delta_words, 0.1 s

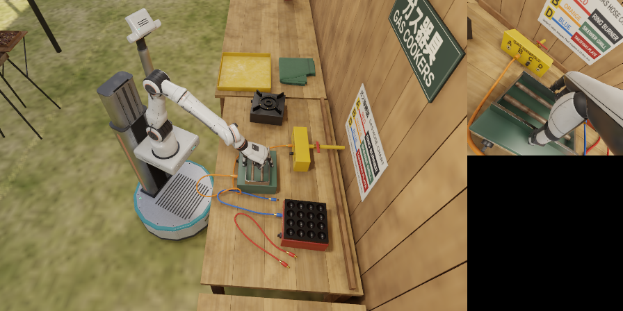R 97 1282 913, 0 100 0, 100 0 -5, 85, tips 22 0 178, 19 149 176, 9 64 89, -14 60 80, -31 59 72. Base. Camera 2212, -2 80 60, 100 2 0

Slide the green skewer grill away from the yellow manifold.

R left 25 down 2 away 23 ccw 1 close 15t500526502i503464507m500500500r500500500l501500500
